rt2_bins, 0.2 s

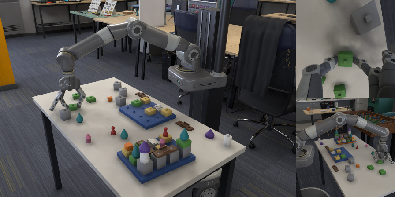R 782 -7 28, 0 0 -100, 99 -15 0, 39, tips 0 -33 176, 30 111 168, 0 29 178, -30 107 171. Base. Camera 854 1399 684, -32 -85 -42, -94 35 0

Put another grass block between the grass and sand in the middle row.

0 128 128 131 128 128 128 215 128 128 128 128 124 130 128 128 128 128 127 129 128 128 128
